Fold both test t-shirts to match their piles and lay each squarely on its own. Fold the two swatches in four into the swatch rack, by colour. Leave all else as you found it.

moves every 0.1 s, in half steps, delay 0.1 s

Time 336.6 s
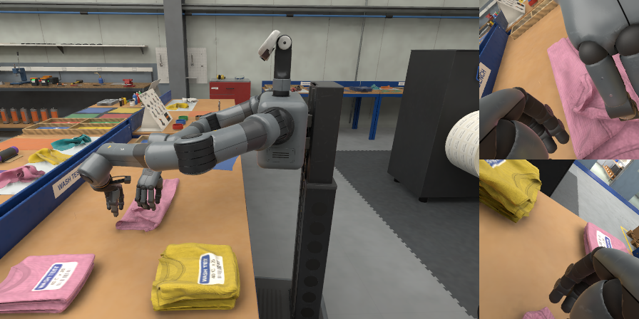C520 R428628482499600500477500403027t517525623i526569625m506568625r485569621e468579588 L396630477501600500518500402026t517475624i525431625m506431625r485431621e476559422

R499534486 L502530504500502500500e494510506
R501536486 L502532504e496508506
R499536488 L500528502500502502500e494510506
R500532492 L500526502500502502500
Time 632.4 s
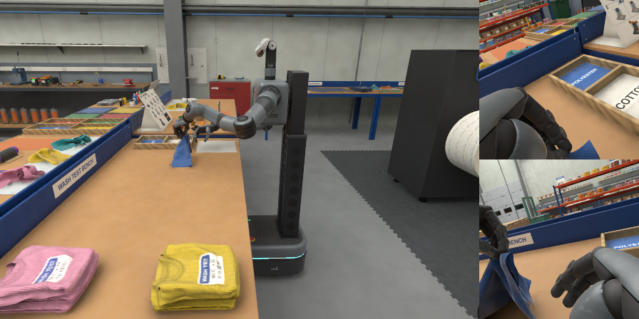C520 R441629696484556419402482507042t517517624i526576625m506576625r485576621e549623778 L422613663505593537595506471000t517455620i524444624m506444624r487449621e509580577

hold
hold
hold
R496494498 L498492498504500498500
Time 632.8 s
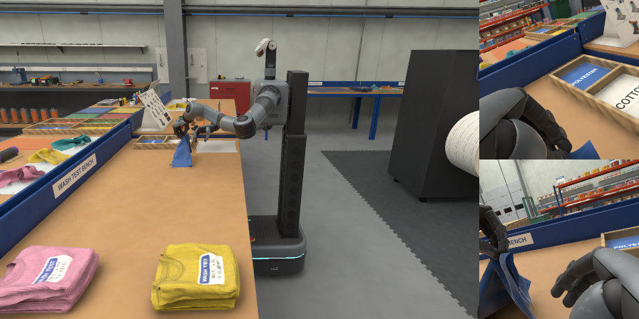C520 R441629696484556419402482507042t517517624i526576625m506576625r485576621e549623778 L422613663505593537595506471000t517455620i524444624m506444624r487449621e509580577

R493486493502500500500m500501500 L498486496508500497500
R489476489504500500500 L497478492513500495500
R487470487504500500500t500499500r500501500 L495474491517502496500
R485468485504500500500 L495470491518502496500
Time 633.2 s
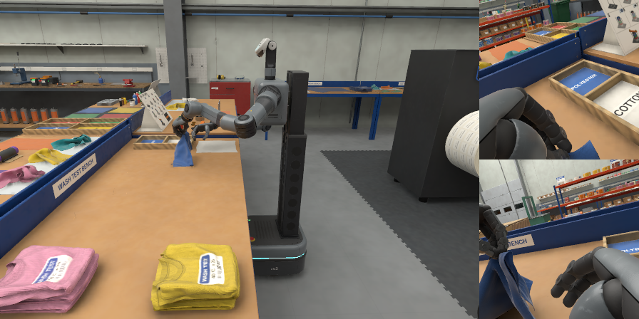C520 R439625694484557420402482507042t517517624i526576625m506577625r485576621e547624776 L421609662508590543596506471000t517455620i524444624m506444624r487449621e509579576

R483468484504500500500i500501500 L497468492518502496500
R483468486504500500500 L499468490519500494500
R485468486t500499500m500501500r500501500 L499470490517500494500
R485468486504500500500 L499472492517502496500
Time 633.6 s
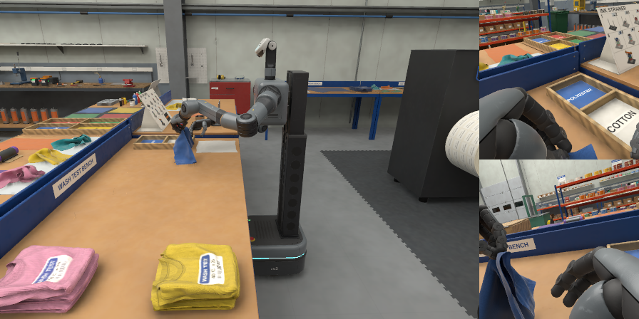C520 R436618691484559421402482506044t517517624i526577625m506577625r485577621e540626774 L421602660511582555596506471000t517455620i524444624m506444624r487449621e511577574

R485466486504498500500 L497472492518502496500
R485466486504498498500 L495470491519500494500
R485468486504500498500t500499500i500501500m500501500 L495468491517500494500
R485468486504500500500 L497470494517502494500
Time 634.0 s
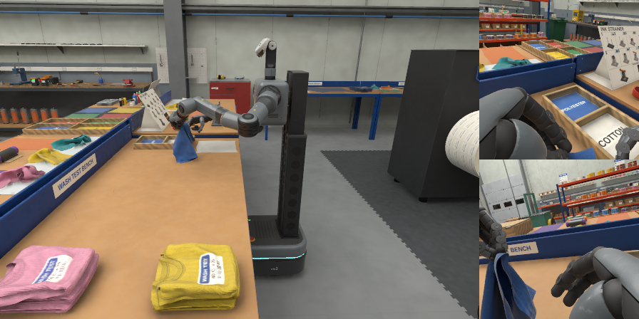C520 R432611688485562423402482505045t517516624i526577625m506578625r485578621e532626771 L420596659515574566596506471000t517455620i524444624m506444624r487449621e512577574

R487470489504500500500 L499472494517502494500
R489476491 L499478494515502495500e502498498
R491484491502500500500 L498484496510500497500e502498498
R495490493 L500490498
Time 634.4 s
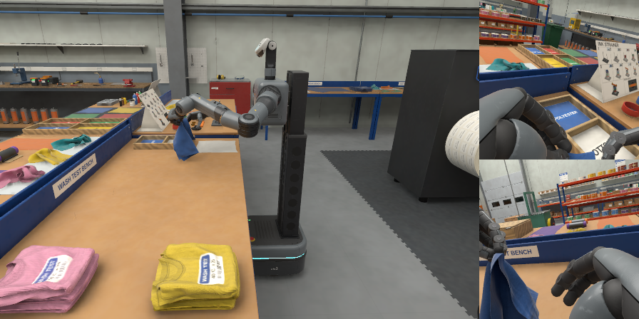C520 R430605685485564424402482505046t516515624i526578625m506578625r485578621e524626769 L420590657518565573596506471000t517455620i524444624m506444624r487449621e512577574

L500496500502500500500
hold
hold
hold
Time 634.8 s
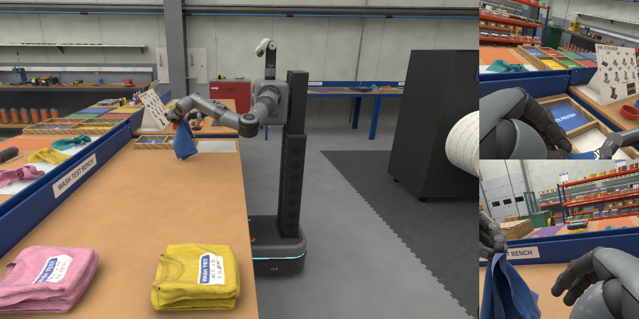C520 R429605685485564425402482504046t516515624i526578625m506578625r485578621e522626768 L420589657518564574596506471000t517455620i524444624m506444624r487449621e513578574

hold
hold
hold
hold
